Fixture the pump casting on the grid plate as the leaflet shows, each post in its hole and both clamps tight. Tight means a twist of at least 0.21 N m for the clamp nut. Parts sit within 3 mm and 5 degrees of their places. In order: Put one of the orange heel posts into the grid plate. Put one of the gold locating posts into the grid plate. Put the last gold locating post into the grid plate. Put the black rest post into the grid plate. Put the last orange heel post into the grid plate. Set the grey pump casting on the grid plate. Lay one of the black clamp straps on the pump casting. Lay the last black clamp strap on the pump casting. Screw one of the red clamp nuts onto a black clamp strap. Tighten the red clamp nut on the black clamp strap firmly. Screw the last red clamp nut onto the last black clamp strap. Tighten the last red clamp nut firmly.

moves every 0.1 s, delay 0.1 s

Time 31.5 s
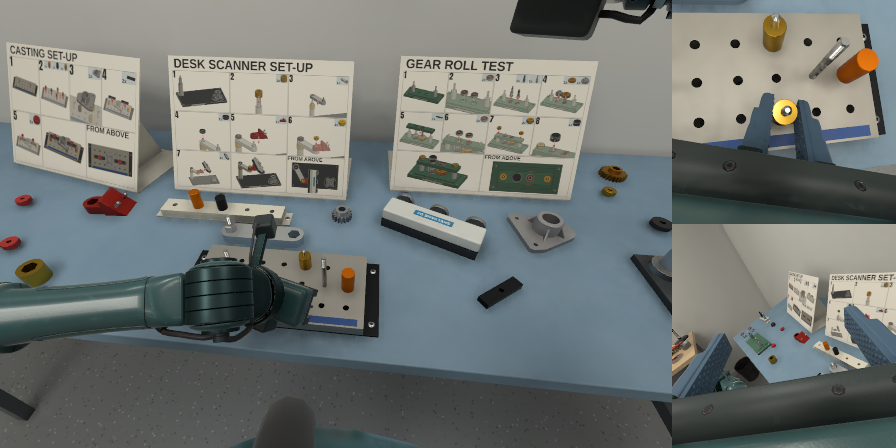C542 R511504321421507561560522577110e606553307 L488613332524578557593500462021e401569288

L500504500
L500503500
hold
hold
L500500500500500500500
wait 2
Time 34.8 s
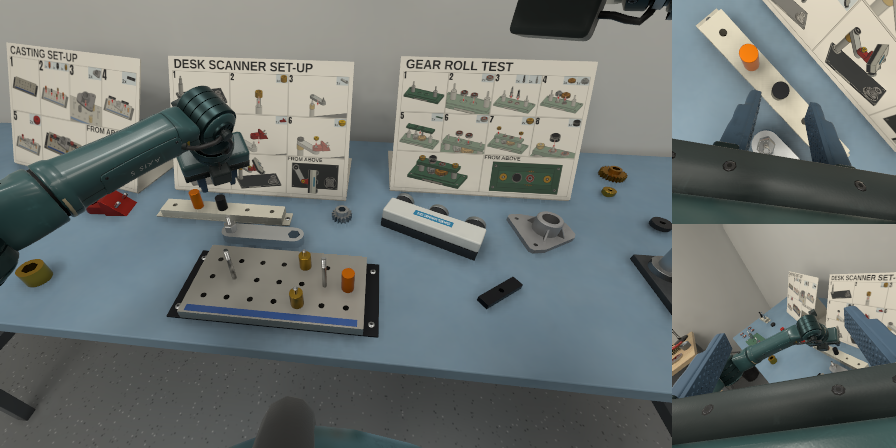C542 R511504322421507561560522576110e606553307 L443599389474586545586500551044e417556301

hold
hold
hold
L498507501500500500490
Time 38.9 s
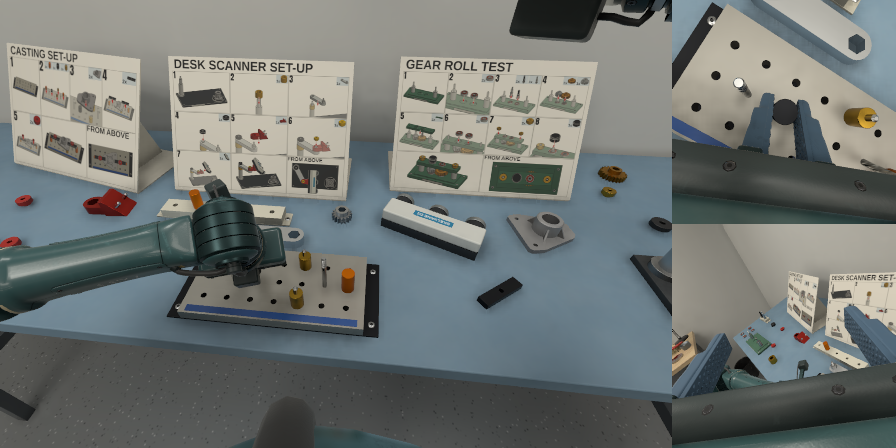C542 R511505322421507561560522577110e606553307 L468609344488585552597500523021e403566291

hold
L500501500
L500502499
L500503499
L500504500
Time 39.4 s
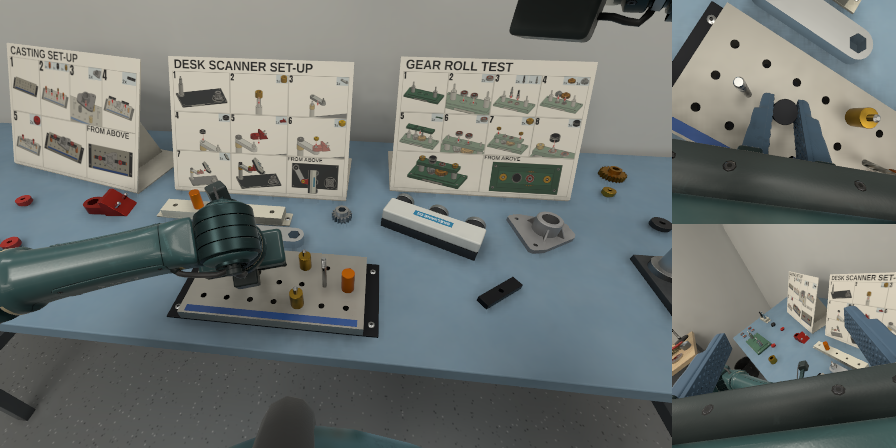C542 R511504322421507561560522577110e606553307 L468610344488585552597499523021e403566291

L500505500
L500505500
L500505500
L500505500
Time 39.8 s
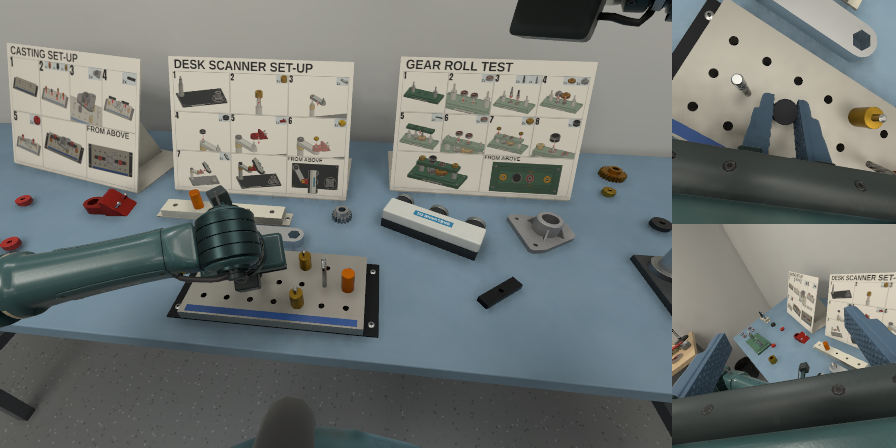C542 R511504321421507561560522577110e606553307 L468612344488585552597499523021e403567291

L500505500
L500505500
L500505500
L500505500
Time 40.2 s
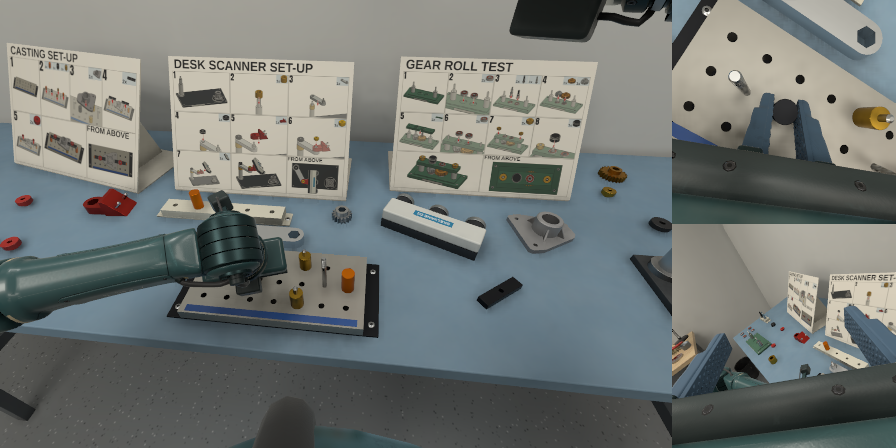C542 R511504322421507561560522577110e606553307 L468614344488585552597499523021e403568291

L500504500
hold
hold
L500500500
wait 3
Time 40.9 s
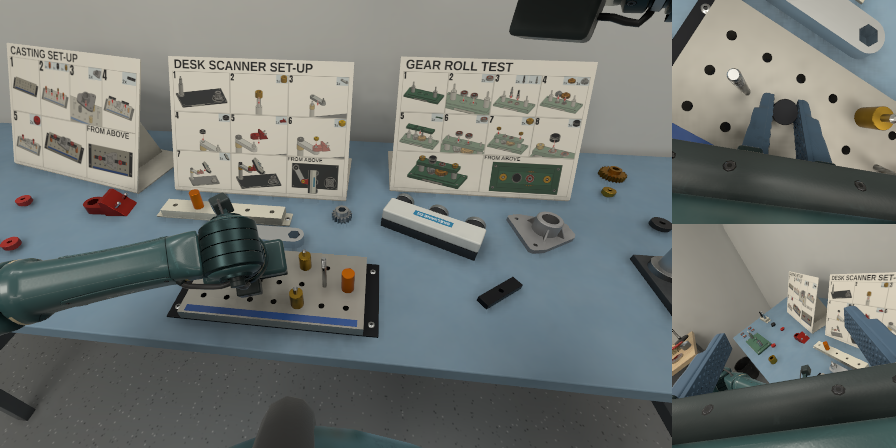C542 R511505322421507561560522577110e606553307 L468614344488585552597500523021e404568290

L500500500500500500512
hold
hold
hold
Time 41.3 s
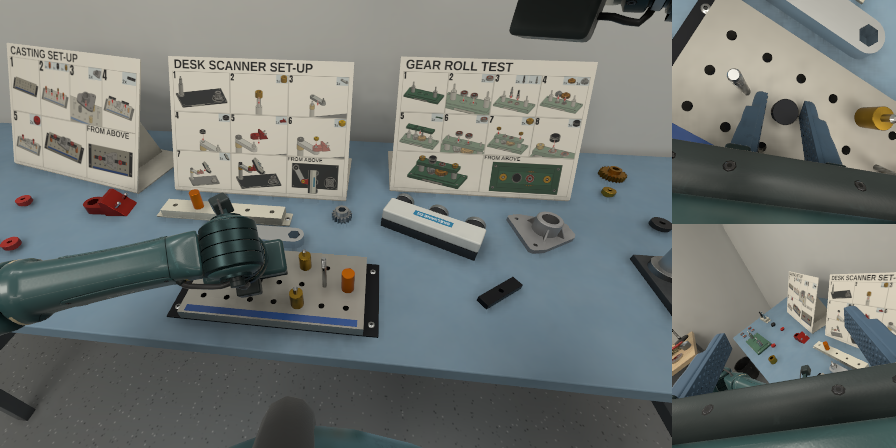C542 R511504322421507561560522577110e606553307 L468614344488585552597500523033e404568290

hold
L500496500
L500491500
L500479500
L499467501
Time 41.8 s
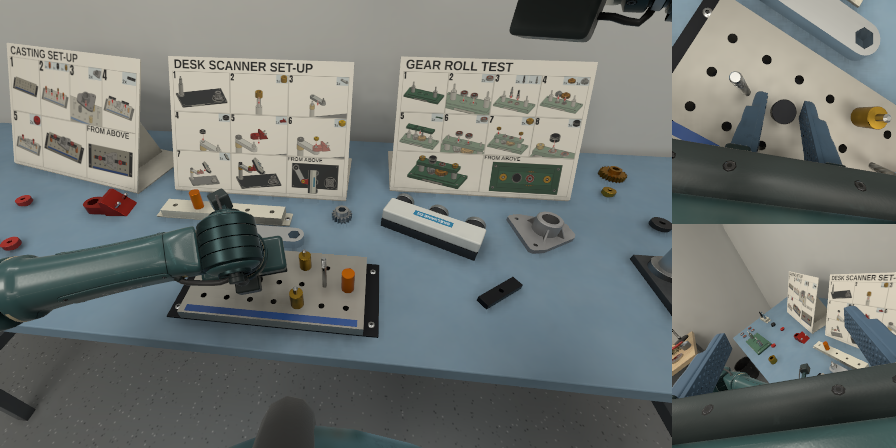C542 R511504322421507561560522577110e606553307 L468612344488585552597499523033e403568291

L496457505
L492455510499501500512
L482465521
L472480533500502500500
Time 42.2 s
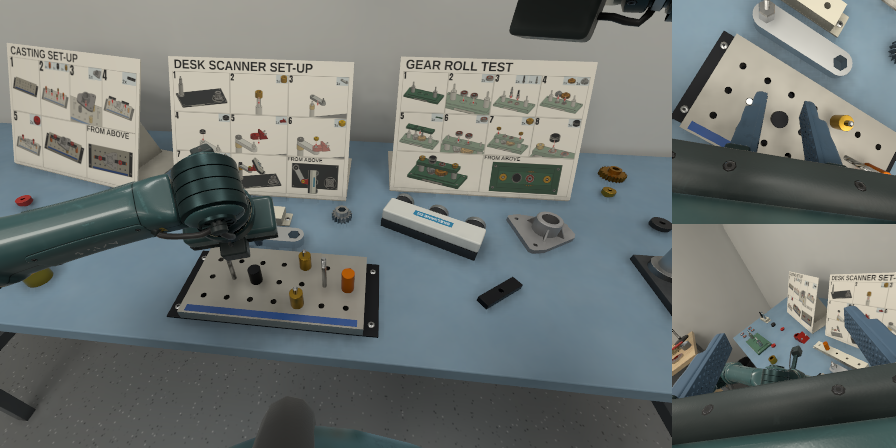C542 R511504321421507561560522577110e606553307 L466595347489585552598500522038e402560292

L466492540500503500500
L465496541500503500500
L465498541500503500500
L465498542
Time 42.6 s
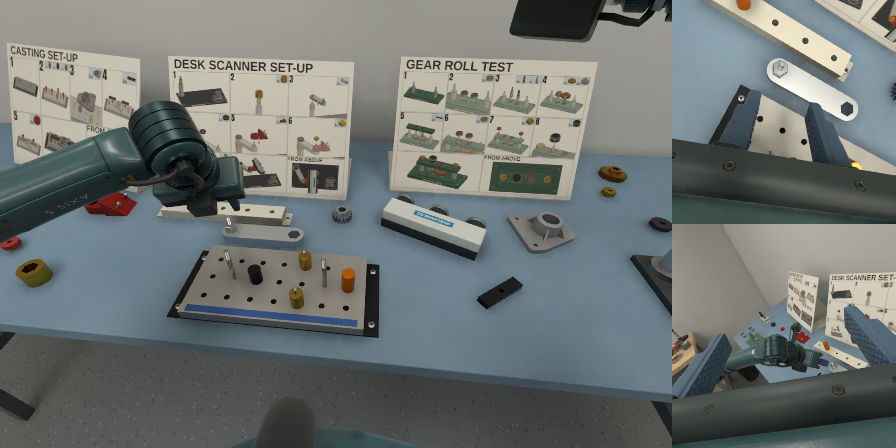C542 R511505322421507561560522577110e606553307 L452591363491585551598500518045e398556290

L464498542501502500500
L465498541501503500500
L465500540500503500500
L467503540500503500500
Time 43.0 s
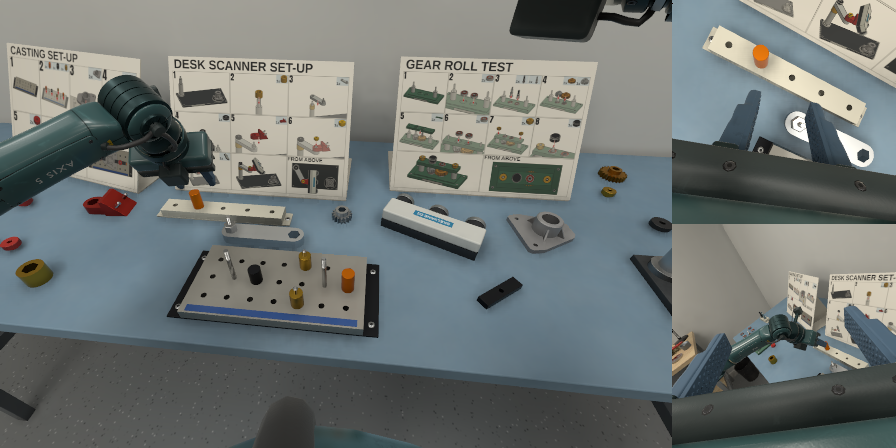C542 R511504321421507561560522577110e606553307 L437590380493585552599499515045e398554291

L475513531
L485525518501501501500
L493527507
L498521502
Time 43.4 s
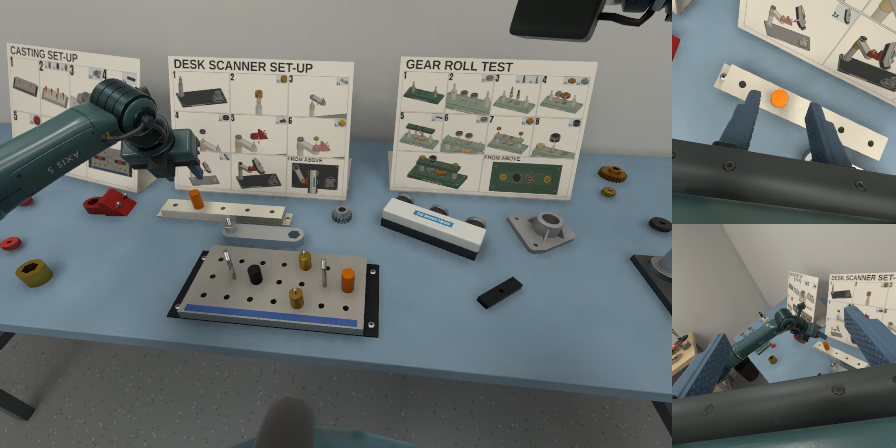C542 R511504321421507561560522576110e606553307 L428597391494585552599500512045e402555294

L501511500
L501504500
hold
hold
L500506502500501500490
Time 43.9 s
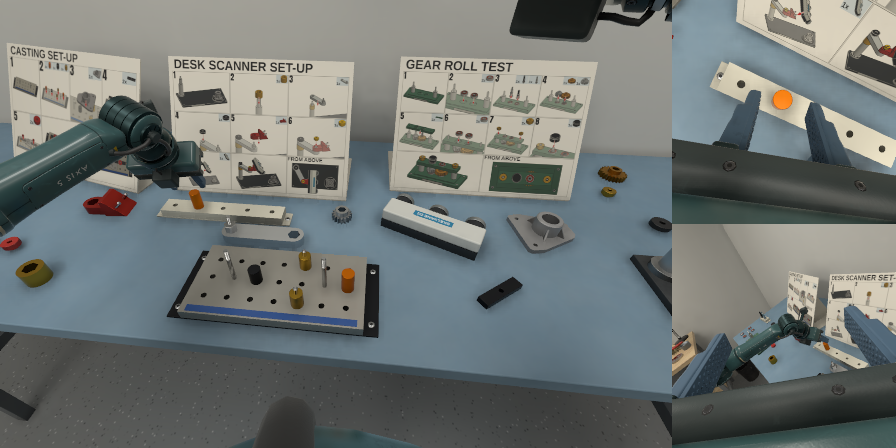C542 R511504322421507561560522577110e606553307 L428601392494585552599500512045e403558293

L500513504
L500521506
L499525507
L499523506
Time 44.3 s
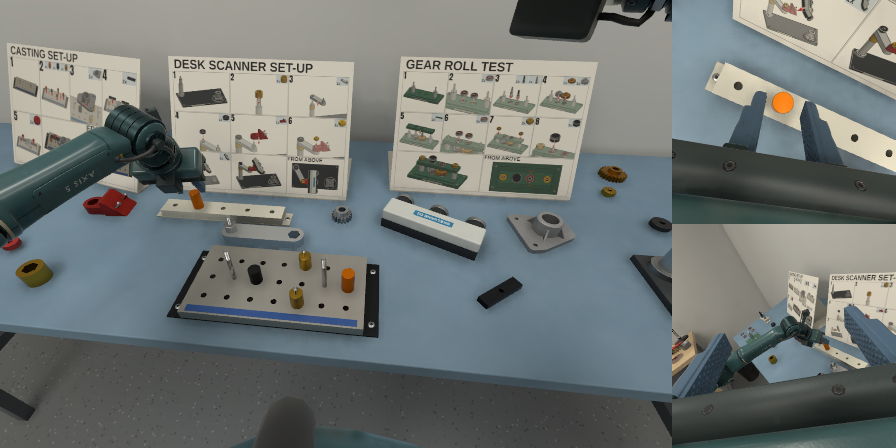C542 R511505322421507561560522577110e606553307 L428606393494585552599500511035e404560294

L499517504
L500508502501500500500
hold
L500501500
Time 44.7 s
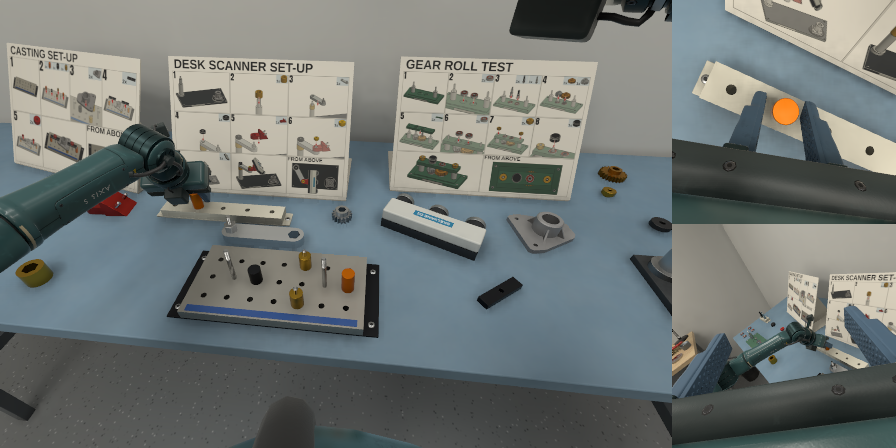C542 R511505322421507561560522577110e606553307 L427613395494585553599500511035e407563295

L500500500500500500466
hold
L500500500
hold
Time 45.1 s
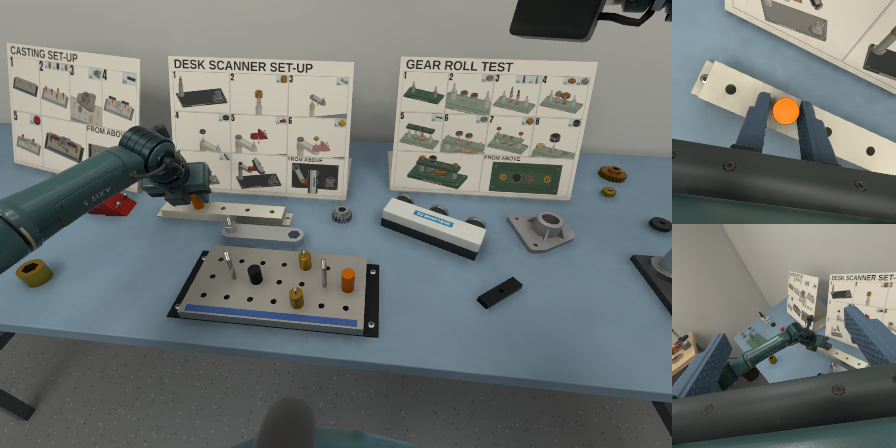C542 R511504322421507561560522577110e606553307 L427613395494585553599500511023e407563295

hold
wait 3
L500494500
L500486500
L502472496500501500500
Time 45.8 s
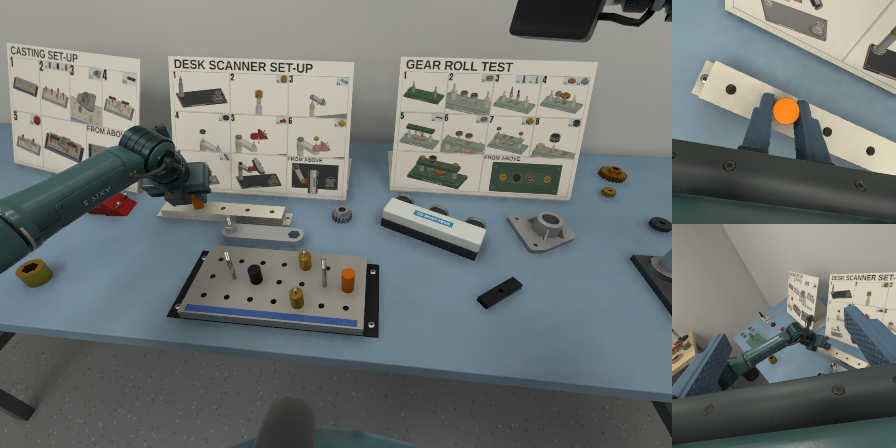C542 R511505322421507561560522577110e606553307 L427613395494585553599500511021e407562295

L505463490500503500500
L511462476500507500500
L517470463500511500500e470489480
L521481453500514500500e467493474
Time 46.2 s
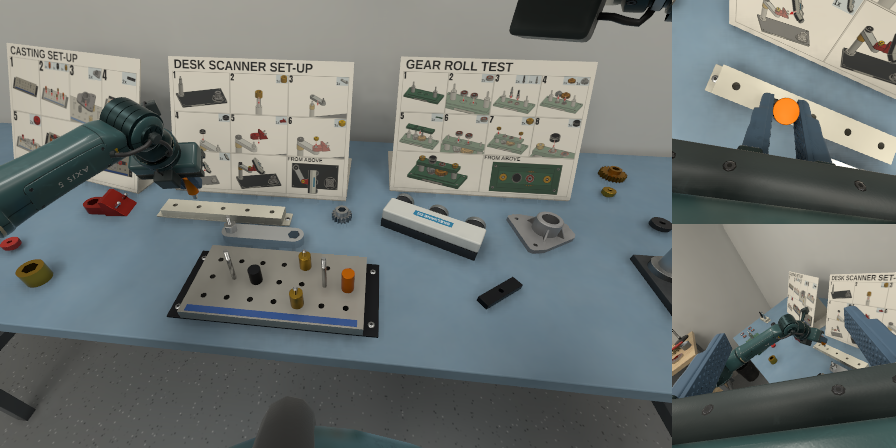C542 R511504322421507561560522577110e606553307 L430599390497585553600500506021e401558292

L522490449499516499500
L524498446499516499500
L524503447499516500500
L523509449499516500500
